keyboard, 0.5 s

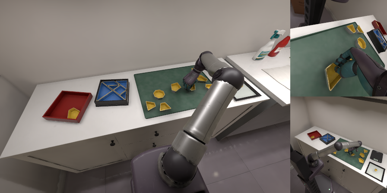R 325 620 582, 11 99 9, -79 14 -59, 0, tips 15 40 123, 23 53 125, 6 52 125, -10 40 62, -21 40 56. Base. Camera 651, 0 77 63, 100 0 0

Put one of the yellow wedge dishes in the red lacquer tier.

> a74 r60 s12 e14 index 1 -1 0 ring 0 0 -3 little -1 0 -2
